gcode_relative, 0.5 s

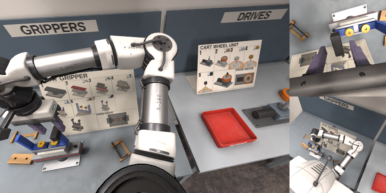R 484 286 230, 0 0 -100, -9 100 0, 50. Base. Camera 249 -5 624, 67 -5 -74, -7 -100 0

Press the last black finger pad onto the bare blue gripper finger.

G91 G1 X15.1 Y-4.0 Z41.6 A-0.3 B-3.4 C-10.5 S63.6
